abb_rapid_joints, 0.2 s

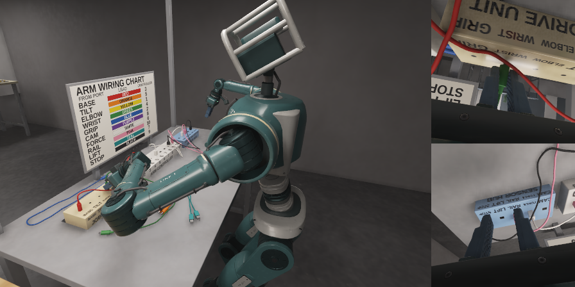R joints 63 88 -56 84 90 -76 -4, 445 -581 194, 35 0 -94, 0 100 0, 30. L joints 60 37 -79 102 17 -69 74, 585 143 75, 77 1 -64, -1 100 0, 12. Torso joints 402. Base. Camera -63 753 598, 30 -87 -39, -94 -33 3
T_ROB_R: MoveAbsJ [62.9,88.2,-56.3,84.1,90.2,-76.4,-4.5], vmax, fine, tool0;
T_ROB_R: g_MoveTo 29.9;
T_ROB_L: MoveAbsJ [59.7,37.0,-78.9,102.2,17.3,-68.8,74.5], vmax, fine, tool0;
T_ROB_L: g_MoveTo 12.2;
Set_torso [402.0];
Set_base [0.0,0.0,0.0];

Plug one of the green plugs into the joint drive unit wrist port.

T_ROB_R: MoveAbsJ [63.0,87.8,-56.3,83.8,90.0,-76.6,-4.5], vmax, fine, tool0;
T_ROB_L: MoveAbsJ [58.9,36.6,-79.2,100.9,16.7,-67.6,74.7], vmax, fine, tool0;
T_ROB_L: g_MoveTo 0.4;
Set_base [0.1,-0.1,0.0];
